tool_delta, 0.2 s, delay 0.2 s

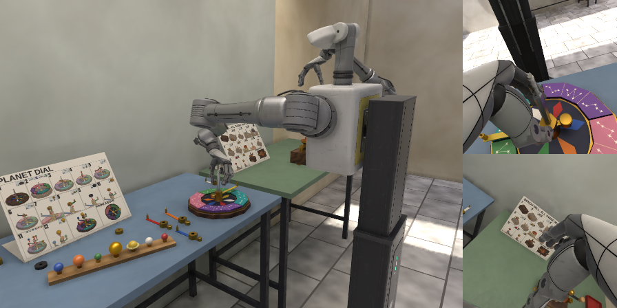R 420 90 1753, 0 100 0, -79 0 62, 104, tips 9 -10 133, 25 112 135, 7 113 135, -11 113 131. L -66 494 1381, -16 93 -32, -87 1 49, 44, tips 14 -21 134, 25 -81 136, 7 -81 136, -11 -43 71. Base. Camera 611, 0 26 97, 100 1 0

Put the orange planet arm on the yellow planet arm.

R499499500500500500500 L572502434479499558501t500500500i500500500m500500500r500500500 B500500500
